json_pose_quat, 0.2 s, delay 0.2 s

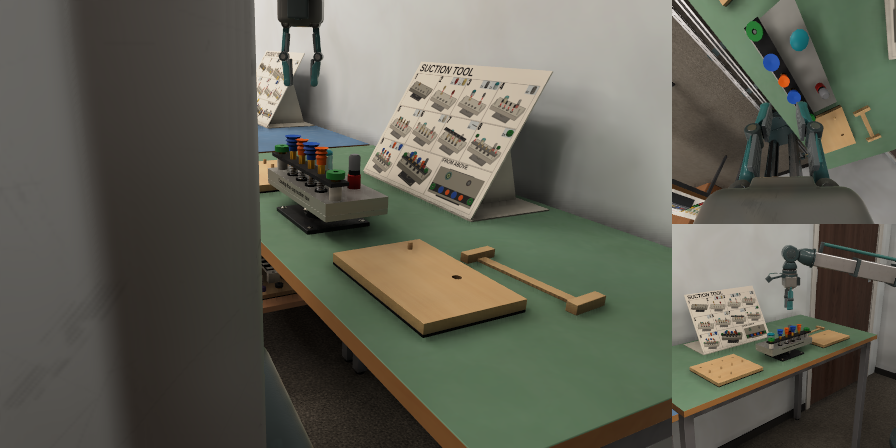R 714 -423 1050, 0 0 -100, -42 -91 0, 31. Base. Camera -201 -140 1109, 89 -34 -32, -35 -94 2
{"arm": {"position": [0.714, -0.423, 1.050], "rotation": [0.002, 0.977, -0.213, 0.000], "gripper": 0.031}, "base": [0.000, 0.000, 0.000]}

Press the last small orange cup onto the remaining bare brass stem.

{"done": true}
